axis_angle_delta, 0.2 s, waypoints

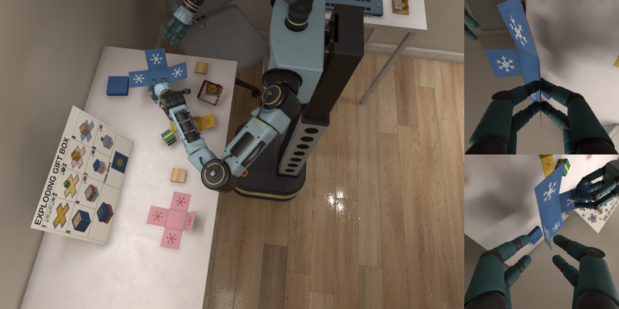R 494 -123 1020, 48 58 -66, 12 70 70, 34, tips 19 -26 131, 19 25 131, -19 25 131, -19 -25 131. L 509 78 972, 47 -59 -65, -18 66 -73, 0, tips 18 3 130, 19 -8 130, -19 -8 129, -19 4 130. Base. Camera 165 760 2118, 3 -37 -93, -99 -13 2

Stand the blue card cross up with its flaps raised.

right position: -0.6 -1.0 -0.7; rotation: 0.66 -0.21 -0.72 9.1; gripper: 3.5; thumb: 0.0 -0.1 0.0; index: 0.0 0.0 0.0; middle: 0.0 0.0 0.0; ring: 0.0 0.0 0.0
left position: -0.2 -0.4 0.1; rotation: 0.00 -0.06 1.00 7.0; gripper: 0.0; thumb: 0.0 -1.3 -0.7; index: 0.0 2.1 -1.2; middle: 0.0 1.6 -0.8; ring: 0.0 -1.7 -1.0
base: 0.0 0.0 0.0
